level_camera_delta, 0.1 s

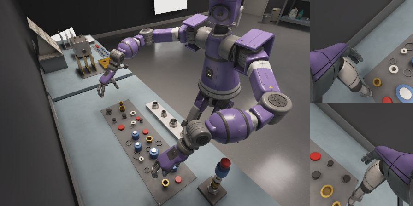R -295 626 851, 0 100 0, -72 0 -69, 96, tips 15 -12 123, 23 106 124, 6 106 125, -10 40 66. L 37 642 340, 0 100 0, 93 0 38, 81, tips 15 2 124, 24 -92 126, 6 -96 125, -10 -40 66. Base. Camera 789, -1 65 76, 100 2 0

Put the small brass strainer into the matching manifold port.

Rt500500500r500500500 L499509500500491500480t500489500i500511500m500512500r500500500 B500500500
